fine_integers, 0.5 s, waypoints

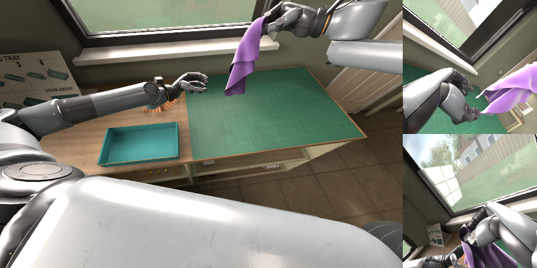R 597 -70 1230, -34 88 -34, 92 38 5, 0, tips 16 38 124, 24 49 125, 6 49 126, -13 48 121. L 564 78 1036, 8 -99 -12, -100 -8 1, 39, tips 17 -19 123, 26 -75 125, 6 -75 124, -15 -76 121. Base. Head 10 60. Camera 116 12 1416, 49 9 -87, 17 -98 0
59658,-7038,123048,-10884,-16901,-8301,0,1649,3790,12411,2366,4925,12451,560,4893,12569,-1262,4761,12094,56383,7804,103596,13655,-12533,11974,3937,1665,-1905,12319,2606,-7464,12455,560,-7522,12450,-1515,-7557,12072,0,0,0,1747,10481

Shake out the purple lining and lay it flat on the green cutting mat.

59842,-6990,124082,-10806,-16957,-8257,0,1851,5514,11806,2272,3992,12063,560,4251,12257,-1314,4837,12087,56090,6606,101131,13852,-11992,12508,3925,1677,-1900,12315,2633,-7448,12456,560,-7612,12456,-1540,-7536,12069,7,-1,2,1722,10464
